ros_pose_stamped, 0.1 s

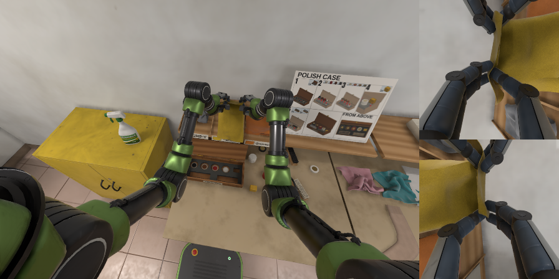R 746 -60 1276, 81 45 -39, 44 0 90, 0, tips 0 -10 146, 12 1 147, -12 1 147. L 744 25 1275, 80 -45 -39, -44 1 -90, 0, tips 0 9 146, 12 -2 147, -12 -3 148. Base. Camera 109 10 1811, 59 9 -80, 14 -99 0
right_pose: {position: {x: 0.7455, y: -0.0602, z: 1.2759}, orientation: {x: 0.498, y: 0.668, z: 0.504, w: 0.227}}
right_gripper: {position: 0.0000}
right_thumb: {thumb_x: 0.0000, thumb_y: -0.0103, thumb_z: 0.1457}
right_index: {index_x: 0.0115, index_y: 0.0010, index_z: 0.1468}
right_middle: {middle_x: -0.0115, middle_y: 0.0013, middle_z: 0.1468}
left_pose: {position: {x: 0.7438, y: 0.0248, z: 1.2753}, orientation: {x: -0.494, y: 0.673, z: -0.502, w: 0.226}}
left_gripper: {position: 0.0000}
left_thumb: {thumb_x: 0.0000, thumb_y: 0.0091, thumb_z: 0.1460}
left_index: {index_x: 0.0115, index_y: -0.0022, index_z: 0.1471}
left_middle: {middle_x: -0.0115, middle_y: -0.0032, middle_z: 0.1475}
base: {forward: 0.0000, left: 0.0000, turn_left: 0.000}

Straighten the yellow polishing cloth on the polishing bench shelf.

right_pose: {position: {x: 0.7683, y: -0.0603, z: 1.2757}, orientation: {x: 0.505, y: 0.669, z: 0.497, w: 0.223}}
right_thumb: {thumb_x: 0.0000, thumb_y: 0.0012, thumb_z: 0.1407}
right_index: {index_x: 0.0115, index_y: -0.0076, index_z: 0.1424}
right_middle: {middle_x: -0.0115, middle_y: -0.0074, middle_z: 0.1425}
left_pose: {position: {x: 0.7676, y: 0.0250, z: 1.2752}, orientation: {x: -0.500, y: 0.672, z: -0.499, w: 0.224}}
left_gripper: {position: 0.0002}
left_thumb: {thumb_x: 0.0000, thumb_y: -0.0036, thumb_z: 0.1402}
left_index: {index_x: 0.0115, index_y: 0.0068, index_z: 0.1427}
left_middle: {middle_x: -0.0115, middle_y: 0.0076, middle_z: 0.1425}
base: {forward: 0.0001, left: 0.0001, turn_left: 0.000}
